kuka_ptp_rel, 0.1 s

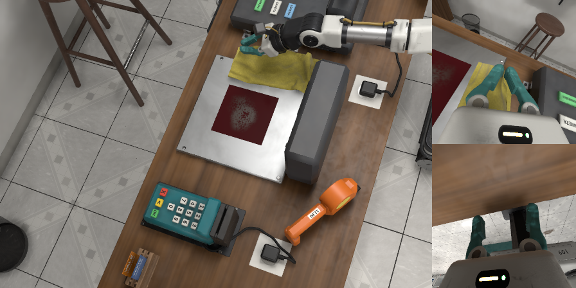R joints -41 21 -9 104 4 55 31, 399 46 53, 0 0 -100, 0 -100 0, 72. L joints 29 79 55 27 117 -23 11, 785 389 90, 86 18 -48, 20 -98 0, 2. Torso joints 611. Camera 437 1037 1256, 26 -29 -92, -92 -36 -14

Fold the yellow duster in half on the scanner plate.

L: PTP_REL {A1 -0.93, A2 -0.90, A3 -4.11, A4 -0.38, A5 -2.68, A6 1.22, A7 6.88}
L: GRIP(4.6)
